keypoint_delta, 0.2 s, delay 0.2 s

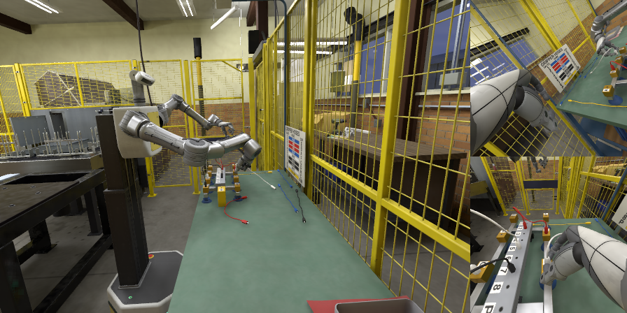R -11 404 1354, -54 83 12, 28 4 96, 3, tips 17 36 121, 19 62 124, 7 49 67, -11 46 60. L -47 258 1895, 38 88 -30, -70 48 53, 13, tips 16 -30 122, 18 -71 123, 7 -47 81, -10 -44 71. Base. Camera 1369, -1 22 98, 100 4 0

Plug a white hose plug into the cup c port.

R498511499504502504503503495t501506498i501495498m500500500r500500500 L499500500504497497498501502t501500500i500500500m500500500r500500500 B500500500
